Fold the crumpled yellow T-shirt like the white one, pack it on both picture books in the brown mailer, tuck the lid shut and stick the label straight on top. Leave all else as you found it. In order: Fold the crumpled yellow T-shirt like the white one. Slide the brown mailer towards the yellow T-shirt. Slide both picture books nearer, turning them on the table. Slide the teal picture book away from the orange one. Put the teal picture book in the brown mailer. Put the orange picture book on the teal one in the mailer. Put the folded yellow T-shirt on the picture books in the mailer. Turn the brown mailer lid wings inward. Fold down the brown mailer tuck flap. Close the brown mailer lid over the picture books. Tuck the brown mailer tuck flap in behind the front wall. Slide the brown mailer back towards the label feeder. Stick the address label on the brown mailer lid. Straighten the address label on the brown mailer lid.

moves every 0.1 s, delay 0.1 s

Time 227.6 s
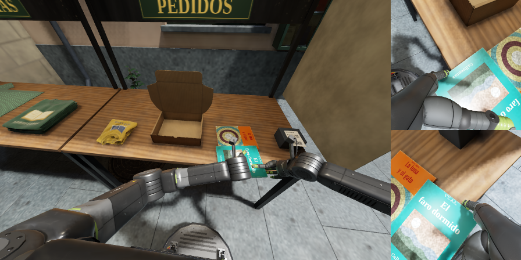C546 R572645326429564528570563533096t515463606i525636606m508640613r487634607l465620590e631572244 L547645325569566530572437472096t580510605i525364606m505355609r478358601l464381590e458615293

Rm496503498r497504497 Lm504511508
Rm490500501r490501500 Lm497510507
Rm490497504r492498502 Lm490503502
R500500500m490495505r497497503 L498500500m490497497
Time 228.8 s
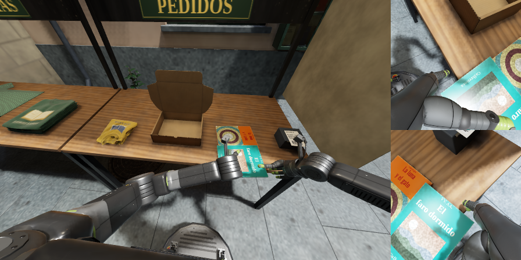C546 R578642325428564528569564534096t515463606i525636606m505638614r484635607l465620590e633568240 L539642324570565530572436472096t580510605i525364606m501355609r478358601l464381590e451618291

R502488491 L490490497m501501501
R501491493 L493492498
hold
hold
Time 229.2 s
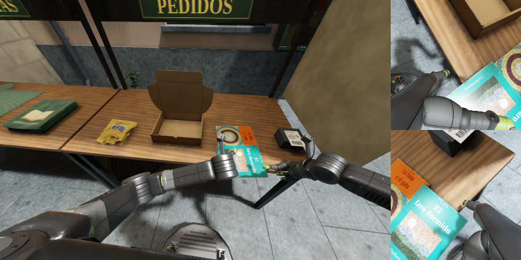C546 R580637321428564528570563534096t515463606i525636606m504642612r484636606l465620590e634565236 L534638323570565530572436472096t580510605i525364606m504357611r478358601l464381590e448618291

hold
hold
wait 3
R498498497499498497500t500504504i497482513m500466513r504472515l507499501 L492497500498502501500
R497497493497496493500t500510508i496463520m500455513r504466515l507494506 L485495501496505503500
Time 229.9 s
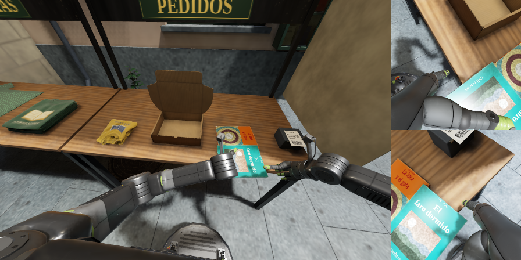C546 R580637321428564528569564534096t515463606i525636606m504642612r484636607l465620590e634565235 L534638323570565530572436472096t580510605i525364606m504357611r478358601l464381590e448618291

R495495488495494488500t500512509i497464517m500459510r503468512l506491508 L476493502493508505500
R494495486493492485500t500510507i499476507r501483503l502489509 L470492501491511506500e479491511
R494494485492491483500t500507505i500490500m500492500r500491501l500489508 L465492502489512507500e476489512
R495495485492491483500t500506503m500491500r500489500l500491506 L464492503489512507500e476488511
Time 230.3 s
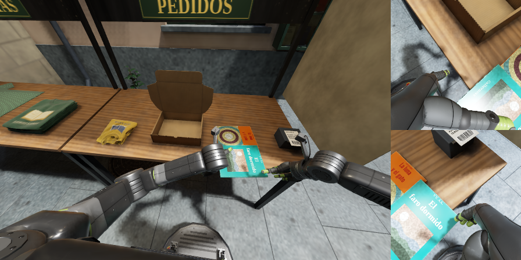C546 R579636316437576517576555536096t515476617i521594627m504596625r488599622l472610599e634565237 L525635323568572516573438470096t580510605i525364606m504357611r478358601l464381590e443616293

R495496485492491483500t500508504i500493499m500488500r500489500l500490506 L466492504489512507500e479488510
R495497486492490483500t500510505i500490500m499489500r500489500l500492504 L467491505489512507500e480486511
R495497488492490483500i500496500m499495500r500495500l500494503 L467491505489513507500e476479516
R495497490492490483500t500508503i500496500m500497500r500495500l500493503 L466492506489512507500e472471520
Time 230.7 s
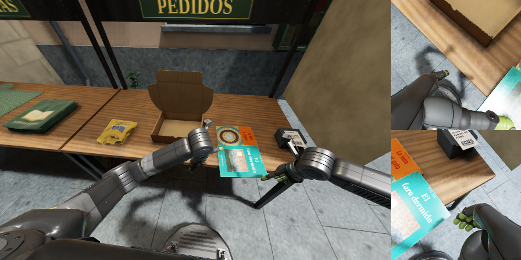C546 R579636310454589502582541541084t515485622i521585626m504584625r488586622l472598606e633567242 L513633324562578495573440467096t580510605i525364606m504357611r478358601l464381590e434612297

R494498492493491483500t500510502i500497500l500499501 L465493506489512507500e469465522
R494498493494491483500t500510502l500495502 L465493507490512507500e469462521
R495500493500491484500t500512501l500491502 L465493507496513507500e468461517
R495500492507490486500t500512500l501490502 L466492506502514507500e467461512
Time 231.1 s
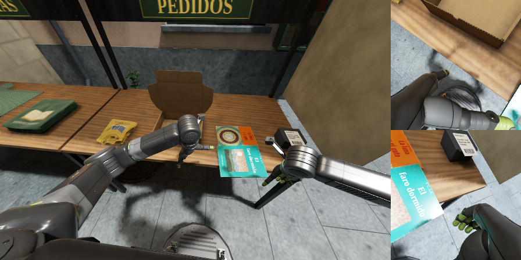C546 R578635306475596490584526548071t515496625i521582626m504582625r488583622l472593608e630570251 L500631325552582476573442463096t580510605i525364606m504357611r478358601l464381590e423600304

R494501492512489487500t500511500 L466492504505514506500e466461508
R493502492513489488500t500510500l500498500 L466492504506514505500e466462504
R492505493513489488500t500505500i500496499m500498499 L465493505506514505500e469471498
R491505494513490488500t500501500i500500499m499500500 L466494507506514505500e472480494
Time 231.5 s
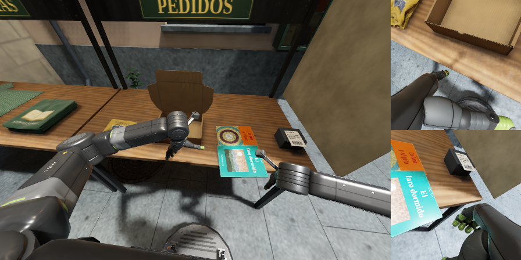C546 R577636304493600502579505561057t515510625i521581626m504582625r488583622l473584609e629573254 L487628327541587472569451447096t580510605i525364606m504357611r478358600l464381590e410585308

R490506494514490488500t500502500i500499500m500499500 L466495507506513505500e474486490
R491506494514490488500t500501500i500502501m500501501 L466495508506513505500
R491507494514489488500 L466494509506514505500
R490508494513489488500i500501500 L466496509506514506500
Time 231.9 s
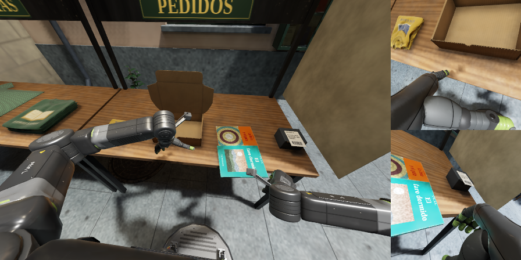C546 R575639303507598520569481570055t515511625i521581626m504582625r488583622l472584609e627579255 L474627330530591473561460432096t580510605i525364606m504357611r478358600l464381590e400579305

R489509496513490488500 L467496510506513506500
R490509497513490488500e488519510 L467496510506513506500
R490510497513490488500e488518509 L467496510506514505500
R491510496513489488500e489519503 L467497509506514505500
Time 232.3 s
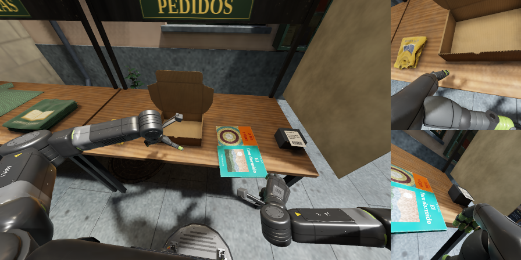C546 R572642302518591537554459573055t515512625i521581625m504582626r488583622l472584609e623586257 L461626334519595476550470419096t580510605i525364606m504357611r478357600l464381590e391575299

R491510496513489488500e490522495 L467496509506514505500
R492510496514489488500e492522490 L465497509506513505500
R493510497515490489500e493520487 L464496509507513504500
R494511498515490491500e494518486 L464496508507513503500
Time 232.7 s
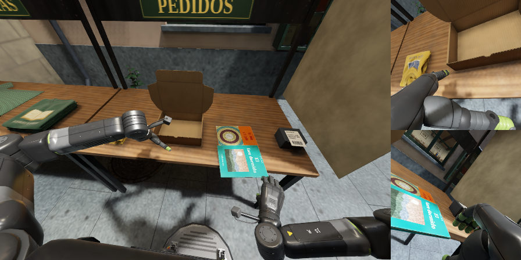C546 R569645302525579555536439571055t515512625i521582625m504582626r488583622l472584609e620593257 L448625338508598481536479409096t580510605i525364606m504357611r478357600l464381590e382571291

R494512499516489493500e495517485 L465497508507514502500
R494513499517489495500e495516484 L466499508507514502500
R494514500518489496500e494516485 L465498509507513501500
R494515501517489497500e493516486 L464498509507513500500
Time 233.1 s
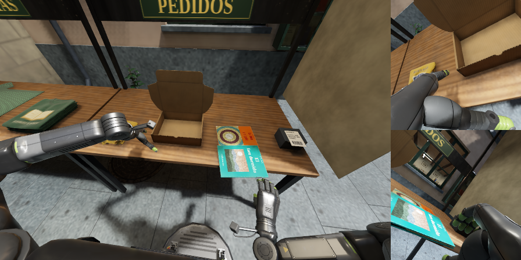C546 R566650302523563574521423560055t515512625i521582625m504582626r488583622l472584609e618600252 L434624342503599489519488403096t580510605i525364606m504357611r478357600l464381590e373567280

R494515502517489497500e492516488 L463498510507513500500
R495514503517489496500e490516489 L464497510507514500500
R495515504517489496500e488517490 L464496510508514501500
R495516505517489496500e486518492 L464497510508514500500
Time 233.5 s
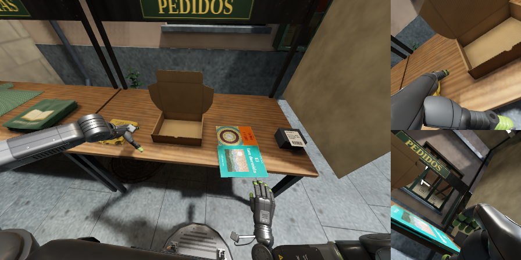C546 R564654304514544589509410543055t515512625i521582625m504582626r488583622l472584609e615606247 L421623346501600497502497400096t580510605i525364606m504357611r478357600l464381590e367562267

R496515505517489497500e484518493 L464499510507513500500
R495514506517489497500e482518495 L465500511507513500500
R495512508515491497500e482518495 L469500510507513500500
R496509510512494498500e483517496 L474500509506512500500
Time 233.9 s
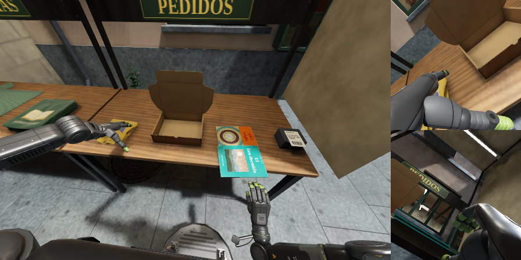C546 R561660306502522597500403522055t515512625i521582625m504582626r488583622l472584609e609613244 L407623350501600507484507402096t580510605i525364606m504357611r478357600l464381590e364558258

R498506510508498499500e485513497 L480500507505509499500
R499503510506500500500e488510499 L486499506504507499500
R500502507 L492499503503504500500
hold
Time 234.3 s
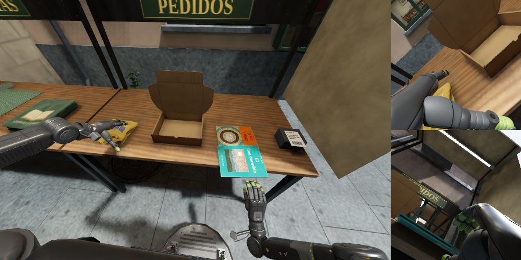C546 R560661310499511599498401511055t515512625i521582625m504582626r488583622l472584609e603618243 L400623353504599513473513405096t580510605i525364606m504357611r478357600l464381590e363556254

hold
R501499500
hold
hold
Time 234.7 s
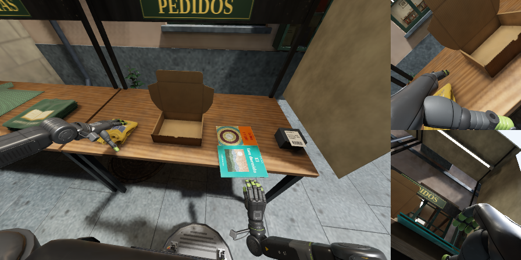C546 R560661310499511599498401511055t515512625i521582625m504582626r488583622l472584609e603619243 L399623353503599513472514405096t580510605i525364606m504357611r478357600l464381590e363556254

hold
R502501501 L503499501
R503501501
L503499501
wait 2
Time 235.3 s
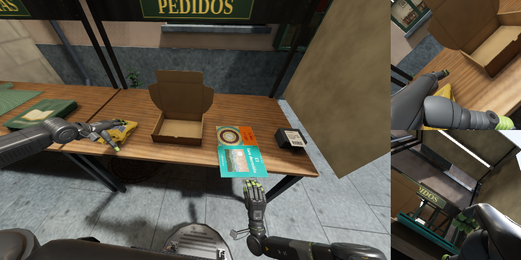C546 R560661310499511599498401511055t515512625i521582625m504582626r488583622l472584609e603619243 L400623353503599513472514405096t580510605i525364606m504357611r478357600l464381590e363556254

hold
R501500505501500500500
R501500511
R500499519502500500500
R500499524502500500500
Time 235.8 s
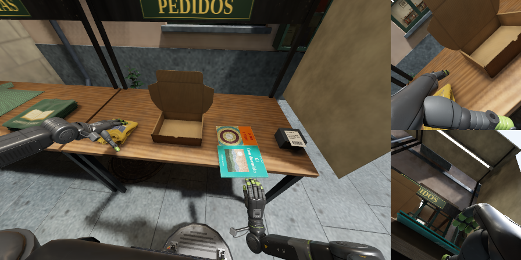C546 R560661313499510599498401510055t515512625i521582625m504582626r488583622l472584609e602619244 L400623353503599513472514405096t580510605i525364606m504357611r478357600l464381590e363556254

R500499528503500500500
R501500529503500501500
R501500526503500501500
R501500521502500500500
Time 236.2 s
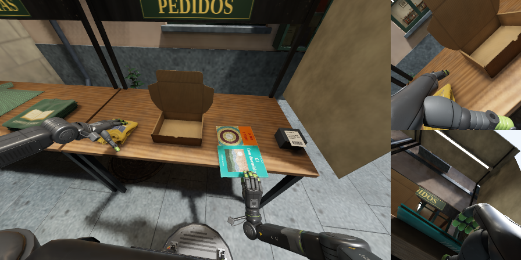C546 R560661323499506600498400506055t515512625i521582625m504582626r488583622l472584609e598620248 L400623353503599513472514405096t580510605i525364606m504357611r478357600l464381590e363556254

R501499516
R502499511501500500500
hold
hold
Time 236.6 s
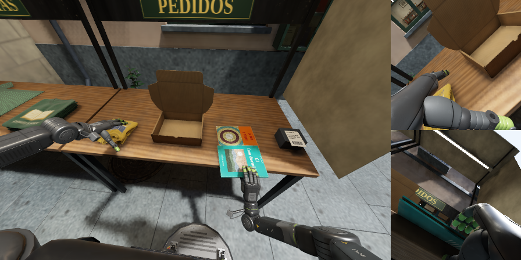C546 R560661329499504600498400504055t515512625i521582625m504582626r488583622l472584609e595621252 L400623353503599513472514405096t580510605i525364606m504357611r478357600l464381590e363556254

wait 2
R501500500
Rt500504500i500495500m500494500r500495500l500495500
hold
Rt500505500i500495500m500494500r500495500l500495500
Rt500505500i500495500m500494500r500495500l500495500
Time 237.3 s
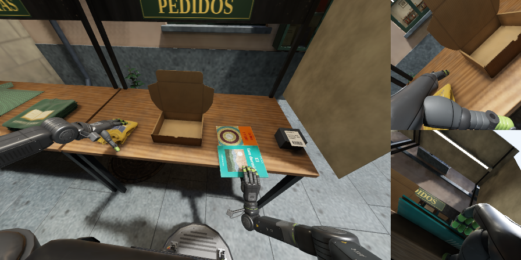C546 R560661329499504600498400504047t515515625i521577625m504577626r488579622l473580609e595621252 L400623353503599513472514405096t580510605i525364606m504357611r478357599l464381590e363556254

Ri500495500m500494500r500495500l500495500
Rt500504500i500495500m500494500r500495500l500495500
Rt500505500i500495500m500494500r500495500l500495500
Rt500505500i500495500m500494500r500495500l500495500
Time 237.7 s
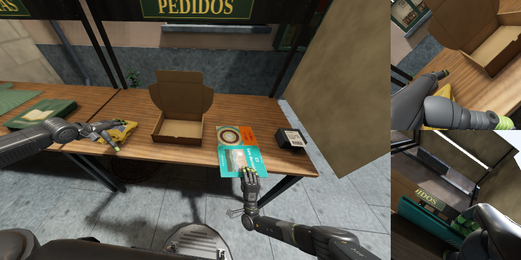C546 R560661329499504600498400504036t515519625i521572625m504570626r488573622l473574609e595621252 L400623353503599513472514405096t580510605i525364606m504357611r478356599l464381590e363556254

Rt500505500i500495500m500494500r500495500l500495500
Rt500505500i500495500m500494500r500495500l500495500
Rt500506500i500495500m500494500r500494500l500495500
Rt500506500i500495500m500494500r500495500l500495500
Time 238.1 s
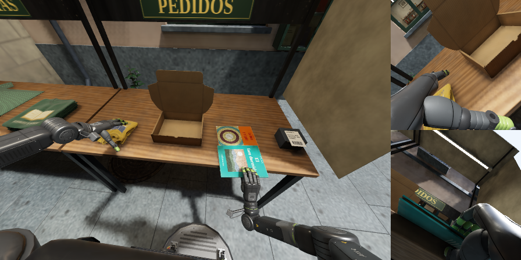C546 R560661329499504600498400504024t515525625i521566625m504563626r488567622l473568609e595621252 L400623353503599513472514405096t580510605i525364606m504357611r478356599l464381590e363556254

Rt500506500i500495500m500494500r500494500l500495500
Rt500506500i500495500m500494500r500494500l500495500
Rt500506500i500494500m500494500r500494500l500495500
Rt500506500i500494500m500499499r500494500l500495500
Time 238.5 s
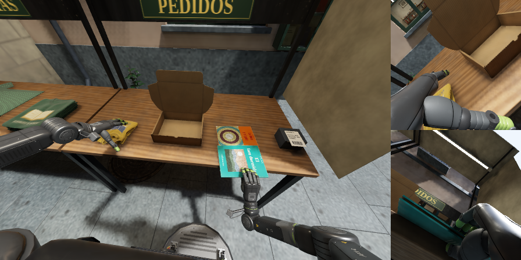C546 R560661329499504600498400504011t515532625i521560626m504557627r488559622l473562609e595621252 L400623353503599513472514405096t580510605i525364606m504357611r478356599l464381590e363556254

Rt500506500i500494500r500494500l500495500
Rt500501499r500494500l500495500
Rt501513495i499493497m500492497r500497499l500493500
Rt502525489i499487494m500489496r500495497l500494500
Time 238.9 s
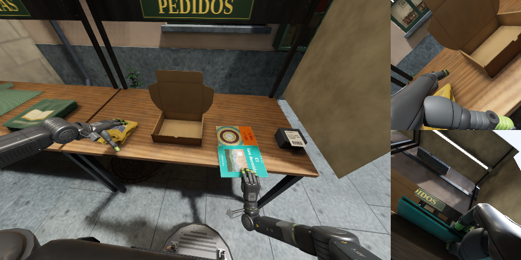C546 R560661329499504600498400504007t515535625i521556626m504557626r488555623l473556609e595621252 L400623353503599513472514405096t580510605i525364606m504357611r478356599l464381590e363556254

Rt504534484i499483491m501488495r501493497
Ri499484492r501494497
Rl501497499
Ri496485493
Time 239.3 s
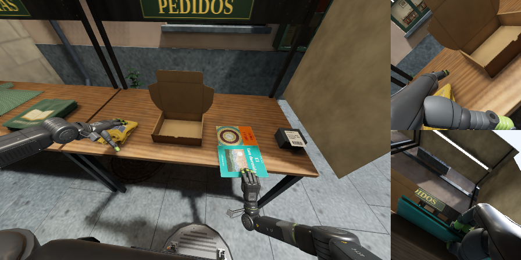C546 R561660329499504600498400504003t516536624i523554625m505554626r488554622l472553610e595621252 L400623353503599513472514405096t580510605i525364606m504357611r478356599l464381590e363556254

Rl501497499
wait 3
Rm500490496
hold
hold
R501497501497500501500
R501493501494500501500
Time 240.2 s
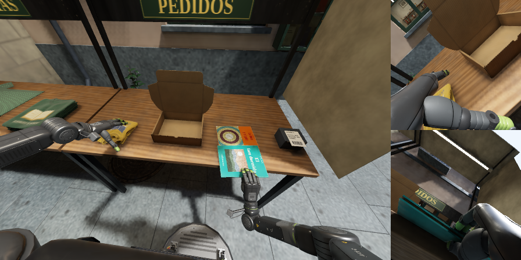C546 R560661329499504600497400504003t515536624i520554625m505555626r488554622l472552610e595621252 L400623353503599513472514405096t580510605i525364606m504357611r478356599l464381590e363556254

R501485502491500501500
R501478503489500501500
R502472503487500501500
R502469503487500501500
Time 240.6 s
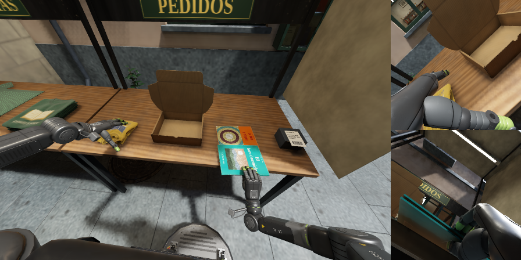C546 R560655329499516599498401516003t516536624i520554625m505554626r488553621l472551609e603616250 L400623353503599513472514405096t580510605i525364606m504357611r478356599l464381590e363556254

R501466505487500501500e531470497
R500464507487499501500
R499464508487500501500m500492496r500497499l502498499
R499465507489500500500
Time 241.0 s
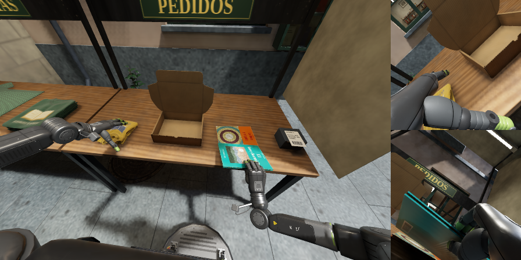C546 R560644331499534594498406534003t516536624i520555625m505554626r488553621l473551609e615606249 L400623353503599513472514405096t580510605i525364606m504357611r478356599l464381590e363556254

R499466508491501500500
R499468509492501500500
R499471509494501501500t502531485i500482492r501497499l500499499
R499475508495501501500
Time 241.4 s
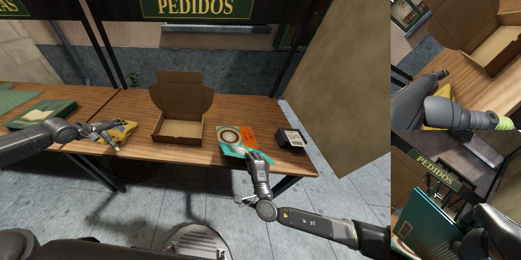C546 R560632334500546589498411546002t517538624i520557626m504554626r488552621l474550609e621597248 L400623353503599513472514405096t580510605i525364606m504357611r478356599l464381590e363556254

R499480506496501501500t500529486i498480491m500491496
R499485504
R500491502t496530485m500492496l501498499
R501496501500500500500
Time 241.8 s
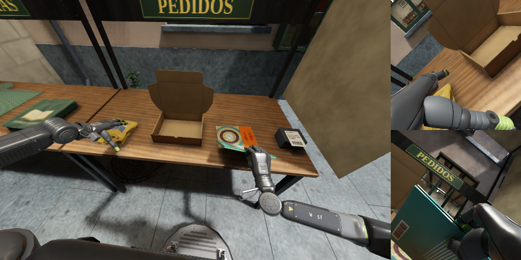C546 R559626336501550586500414550002t520538624i525557626m504553626r488552621l473551609e623594248 L400623353503599513472514405096t580510605i525364606m504357611r478356599l464381590e363556254

Rt496530486l502499500
hold
hold
R499493502500500499500t495529486i495479490l503499499e501496505
